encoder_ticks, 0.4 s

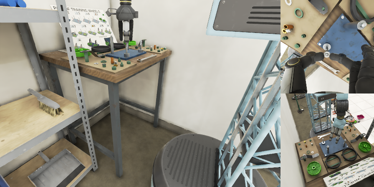R joints -3 34 -15 121 17 28 30, 603 -92 895, 0 0 -100, 57 -82 0, 14, tips 0 -21 158, 30 110 168, 0 16 161, -30 110 168. Torso joints 530. Base. Camera 146 586 1012, 40 -78 -49, -88 -48 3
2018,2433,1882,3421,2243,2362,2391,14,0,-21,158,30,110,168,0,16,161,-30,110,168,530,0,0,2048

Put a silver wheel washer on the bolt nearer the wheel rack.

2021,2439,1886,3421,2246,2354,2389,0,0,-18,157,30,109,168,0,12,158,-30,110,168,530,0,0,2048
